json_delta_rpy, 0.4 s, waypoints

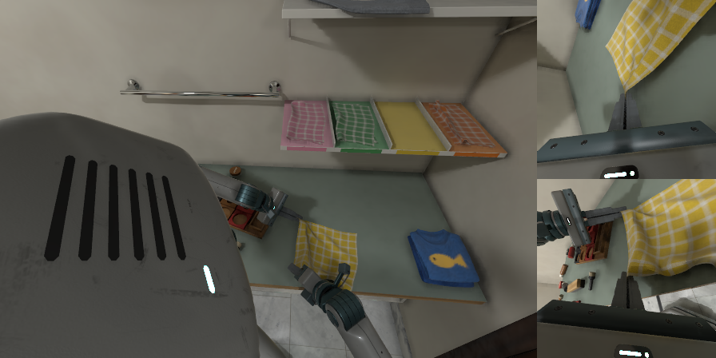R 418 62 42, 32 72 -61, 13 -67 -73, 2. L 607 158 36, 53 -49 -69, -78 3 -62, 2. Base. Camera 83 -110 834, 56 44 -71, 59 -80 -3

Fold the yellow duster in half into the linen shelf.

{"right": {"position": {"x": -1.7, "y": 6.2, "z": -4.6}, "rotation": {"roll": -0.3, "pitch": 0.0, "yaw": 0.0}}, "left": {"position": {"x": -3.6, "y": 5.9, "z": -4.2}, "rotation": {"roll": 0.0, "pitch": 0.1, "yaw": -0.1}, "grip": 0.00}}
